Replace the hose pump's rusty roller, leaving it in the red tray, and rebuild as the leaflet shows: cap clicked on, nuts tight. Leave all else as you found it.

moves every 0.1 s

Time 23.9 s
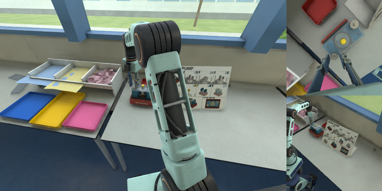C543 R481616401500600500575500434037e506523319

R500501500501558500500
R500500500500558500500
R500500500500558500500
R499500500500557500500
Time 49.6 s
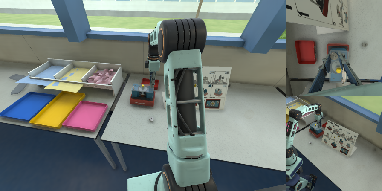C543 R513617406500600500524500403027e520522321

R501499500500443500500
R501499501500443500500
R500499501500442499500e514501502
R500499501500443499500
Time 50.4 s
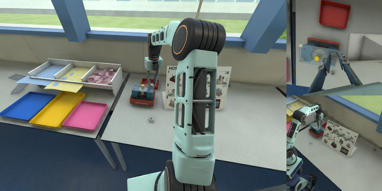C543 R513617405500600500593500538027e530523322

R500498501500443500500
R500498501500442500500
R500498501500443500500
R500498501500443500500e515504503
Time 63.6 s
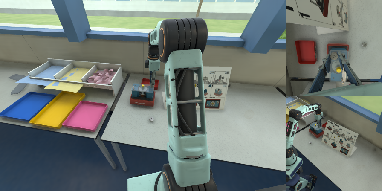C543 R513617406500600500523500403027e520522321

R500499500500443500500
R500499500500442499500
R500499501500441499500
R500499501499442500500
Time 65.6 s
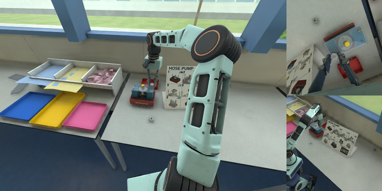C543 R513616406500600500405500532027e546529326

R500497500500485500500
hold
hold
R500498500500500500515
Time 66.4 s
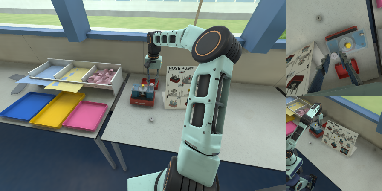C543 R513615406500600500403500524037e547529326

R500501500500510500500
R500500500500520500500
R500500500500536500500
R500500500501549500500
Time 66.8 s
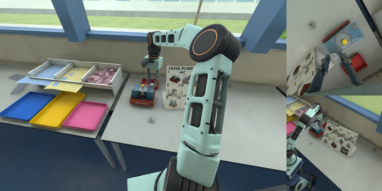C543 R513615406500600500420500560037e545528325

R500500500501556499500
R500500500500557500500
R500500500501558500500
R501500500501559500500
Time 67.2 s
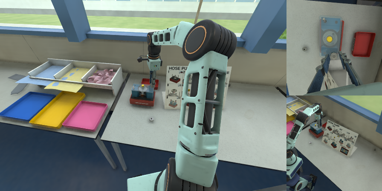C543 R513616406500600500493500600037e539525324

R500500500500557500500
R500500500500558500500
R499501500500558500500e491497498
R499500500501558500500
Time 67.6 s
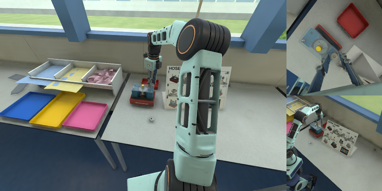C543 R513616406500600500572500569037e534524323

R501500500501557500500
R500500500500557500500
R500500500500557500500
R500501500500556500500
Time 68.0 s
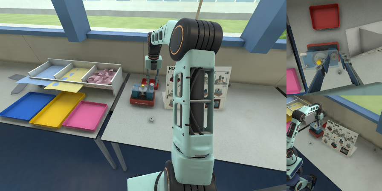C543 R513616406500600500600500492037e528523322

R499500499501557500500
R500500500501558500500
R500500500501558500500
R500500500500558500500
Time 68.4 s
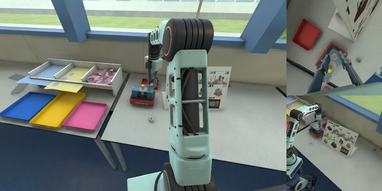C543 R513616406500600500558500418037e523522321

R500500500500557500500
R500501500501557500500
R500501500501558500500
R500500500500557500500
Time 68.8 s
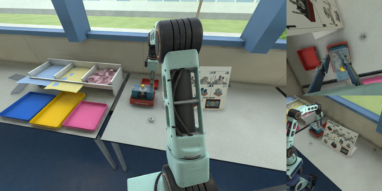C543 R513616406500600500476500403037e518522321

R500500500500556500500e492501500
R500500500501554500500
R500500500501542500500
R499500500500529500479
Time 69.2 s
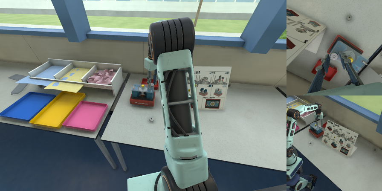C543 R513617406500600500419500442037e514522321

R500501500500515500500
hold
hold
hold
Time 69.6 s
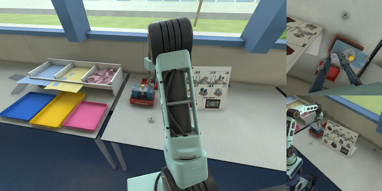C543 R513617406500600500414500448028e513522320

hold
R500500500500498500500
R500500500500490500500
R500500500500479500500
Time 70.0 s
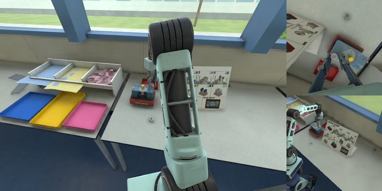C543 R513617406500600500420500440027e514522321

R500500500499463500500
R500500500499449500500
R500499500500444500500
R500499500500442500500
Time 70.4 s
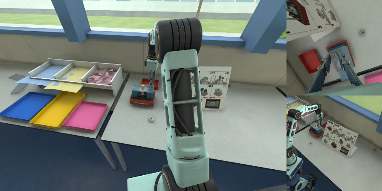C543 R513617406500600500482500402027e517522321

R500499500499442500500
R501499500499441500500
R501499500499441500500
R501498500499440500500
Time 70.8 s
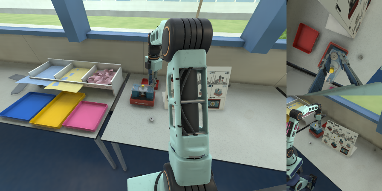C543 R513616405500600500565500424027e522522321

R500498501499441500500
R500498501500442499500e514502503
R500498501500441499500
R500498501500440500500
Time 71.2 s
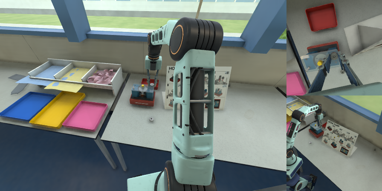C543 R513616405500600500600500501027e528522322

R500498501500442500500
R500497501500441499500
R500497501500442500500
R500497501500441500500
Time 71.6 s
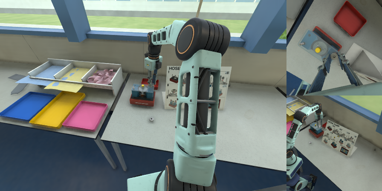C543 R513615406500600500563500578027e533523323

R500499500500442500500
R500500500500444500500
R500500500499456500500
R500500500499470500500
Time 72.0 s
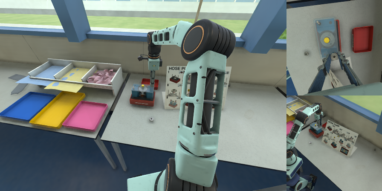C543 R513615406500600500495500600027e538525324

R499500500500485500500
hold
hold
R500500500
R500499500
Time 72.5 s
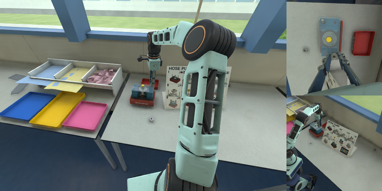C543 R513615406500600500487500599027e538525324

R500495500
R500490500
R500487500
R500488500e502500499
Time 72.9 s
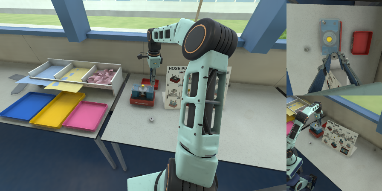C543 R513611406500600500487500599027e538524323

R500493500
hold
hold
hold
R498498495500506500500
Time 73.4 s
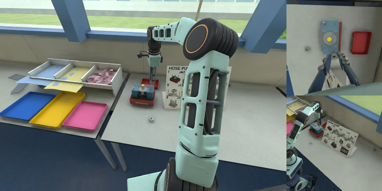C543 R513609406500600500487500599027e539524323

R494496488500514500500
R488495478500527500500
R483498468500539500500
R480501461500548500500
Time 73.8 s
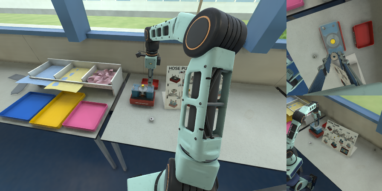C543 R508608397500600500525500597027e535518315

R479504458500553500500
R477511456500556500500
R477518457499555500500
R479528459499552501500
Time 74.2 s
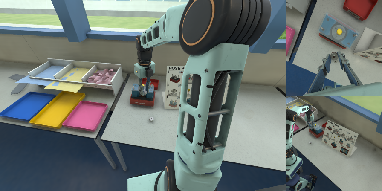C543 R499613378500600501587499549027e527509302

R481539463500548501500
R485548471500538500500
R489553479500528500500
R494554488500517500500
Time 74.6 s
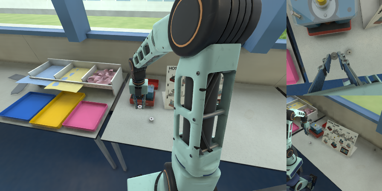C543 R492633365501600500600499492027e522510301

R497549493500509501500
R499535497
R499521499
R500510500
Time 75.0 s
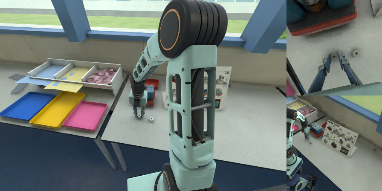C543 R491649363500600500599500484027e520514310

R500505501
hold
hold
R500501500
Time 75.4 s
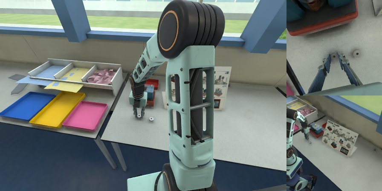C543 R491650363500600500599500484027e519515311

R500500500500500500515
R500500500500500500513
hold
hold
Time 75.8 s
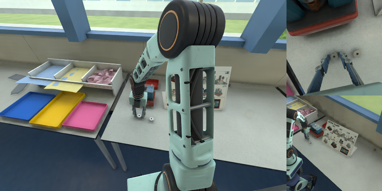C543 R491650363500600500599500484041e519514310

R500498500
R500492500
R500482501
R500467502
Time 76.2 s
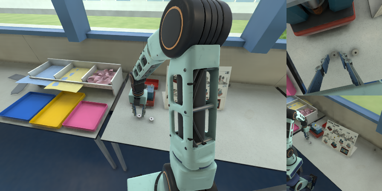C543 R491644363500600500599500484041e520513308

R501455503
R502448508
R502445516500500500507
R504449527e506498498
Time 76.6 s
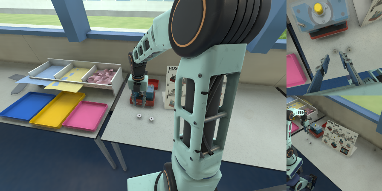C543 R492621369500600501599501484043e522508298

R506456537e506505513
R508469547
R508481553
R509492556
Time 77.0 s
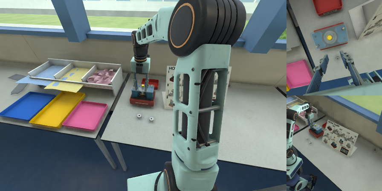C543 R495609389500600500599501484048e524512307

R509500553500500499500
R506506537
R504509522
R502506510
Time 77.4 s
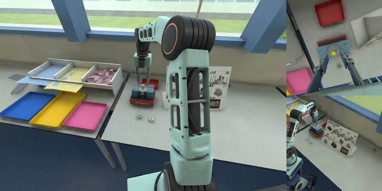C543 R497611403500600499599500484048e523521321

hold
hold
hold
R499506501
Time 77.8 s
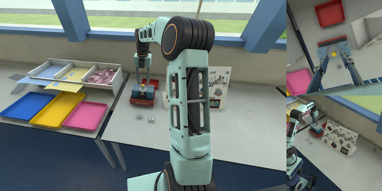C543 R497611403500600500599500484048e523522321

R499512501
R499514501
R500512500
R500508500
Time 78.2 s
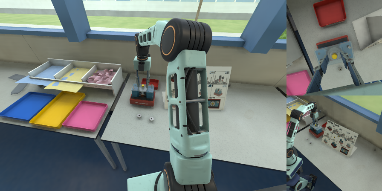C543 R497617403500600500599500484048e523523322

R500504500
hold
R500501500
R500500500500500500475
hold
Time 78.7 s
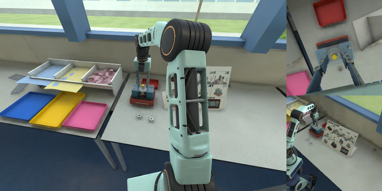C543 R497617404500600500599500484048e523523323

R500500500
hold
hold
hold
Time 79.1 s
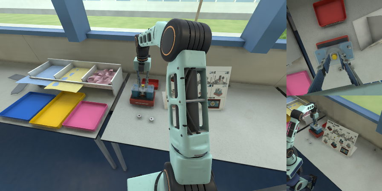C543 R497617404500600500599500484033e523523323

hold
R500496500
R500491500
R500483500
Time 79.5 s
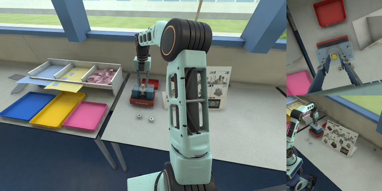C543 R497616403500600500599500484033e523523322

R500479500
R500482500
R500487500
hold
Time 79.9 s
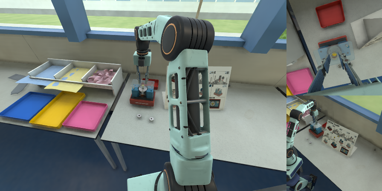C543 R497608404500600500599500484033e523521321

R500498500
hold
hold
R506498497
R514495493
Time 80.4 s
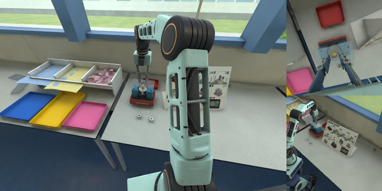C543 R498608403501600500599500484033e523521320

R528495486
R540497480
R548499475
R552499473499500500500
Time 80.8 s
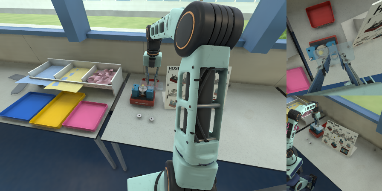C543 R514607395500600501599500484033e529514311

R552499474
R553500474
R551500474
R552500473
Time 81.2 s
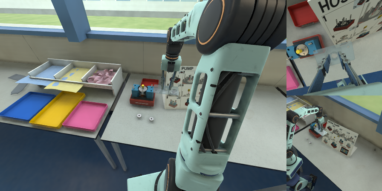C543 R536607384500600501599500485033e535509300

R552501474
R551503474
R552507474
R550510474
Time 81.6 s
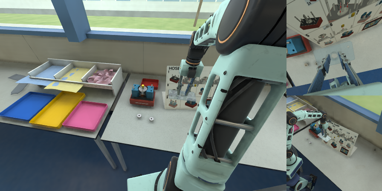C543 R559608373500600500599500485033e538507292

R550516475
R548521476
R544529479e519504503
R540537480
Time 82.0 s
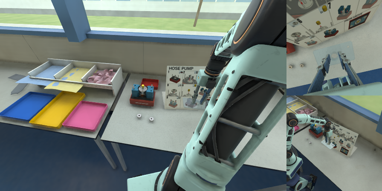C543 R579617363500600500599500485033e545508292

R533545484
R523549489
R514549493
R508545496
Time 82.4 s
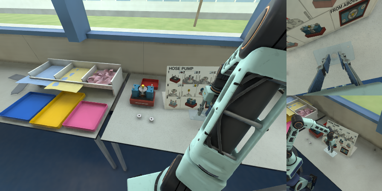C543 R590638357500600500599500485033e554513299

R503532498
R500519500500500500500
R499509500
R500504500
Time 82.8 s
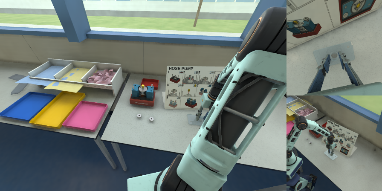C543 R591648357500600500599500485033e558516303

hold
hold
hold
R500499500500500500515
